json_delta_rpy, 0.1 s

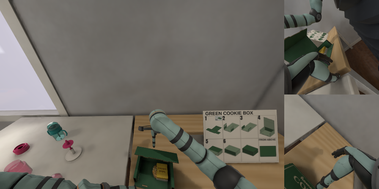R 515 -11 898, -24 1 -97, 97 -3 -24, 81, tips 13 -10 103, 18 89 104, 3 90 105. L 294 106 772, 9 -20 -97, -42 88 -22, 43, tips 16 -25 105, 18 -81 106, 4 -81 105. Base. Camera 160 5 1382, 87 12 -48, 12 -99 -2

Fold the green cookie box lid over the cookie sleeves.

{"right": {"position": {"x": 0.1, "y": 0.3, "z": 0.0}}, "left": {"grip": 1.00, "thumb": {"thumb_x": 2.8, "thumb_y": -19.4, "thumb_z": 7.9}}}
